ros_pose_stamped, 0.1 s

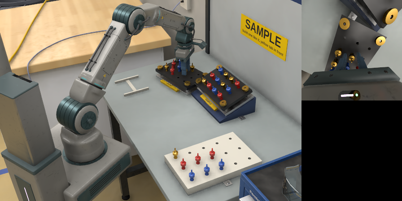R 677 -40 865, 2 1 -100, -98 -20 -2, 29. Base. Camera -667 -939 1782, 64 53 -55, 60 -80 -7
pose: {position: {x: 0.6770, y: -0.0404, z: 0.8654}, orientation: {x: -0.775, y: 0.632, z: -0.003, w: 0.008}}
gripper: {position: 0.0293}
base: {forward: 0.0000, left: 0.0000, turn_left: 0.000}

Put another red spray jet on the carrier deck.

pose: {position: {x: 0.6770, y: -0.0404, z: 0.8703}, orientation: {x: -0.775, y: 0.632, z: -0.004, w: 0.008}}
